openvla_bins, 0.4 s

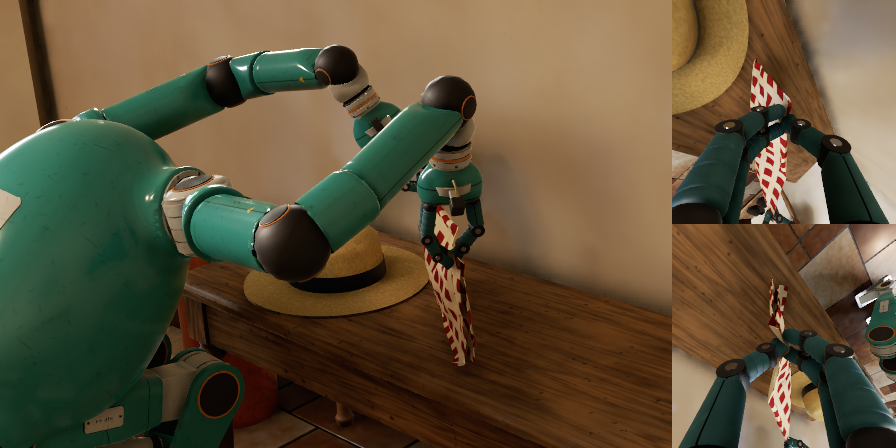R 165 42 1598, 7 86 50, -99 11 -5, 0, tips 0 -6 147, 12 7 147, -12 5 148. L 137 -73 1885, 58 79 19, 81 -57 -9, 0, tips 0 5 147, 12 -7 147, -12 -6 148. Camera 1243, -8 -94 -34

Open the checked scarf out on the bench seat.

105 130 128 128 128 128 0 128 128 128 128 128 128 128 128 128 103 129 129 130 120 149 0 128 133 131 128 124 130 128 125 129
